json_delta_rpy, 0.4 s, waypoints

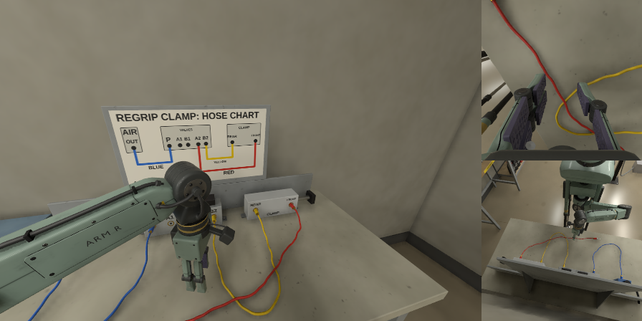R 529 10 109, 1 -1 -100, 93 -36 1, 44. Base. Camera 246 -22 499, 91 -22 -35, -24 -97 0

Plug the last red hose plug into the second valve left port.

{"arm": {"position": {"x": -41.8, "y": 104.2, "z": -7.4}, "rotation": {"roll": 0.3, "pitch": 0.5, "yaw": 17.1}}}
